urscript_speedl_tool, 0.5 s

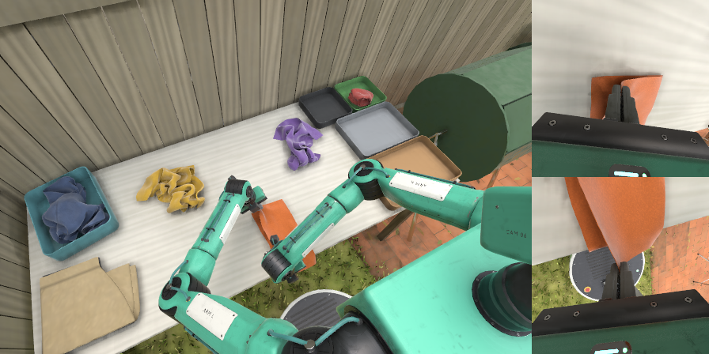R 118 1017 252, 34 93 16, 83 -37 41, 2. L -7 1018 498, 33 93 16, 84 -37 41, 2. Base. Camera 1067, 2 85 53, 100 -2 0

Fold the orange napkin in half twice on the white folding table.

speedl(in_tool([0.000, -0.033, 0.036, -0.18, -0.01, 0.00]), a=5) # right
rq_move(255) # right
speedl(in_tool([0.001, -0.040, 0.032, -0.16, 0.00, -0.01]), a=5) # left
rq_move(253) # left
set_base([0.000, 0.000, 0.000])
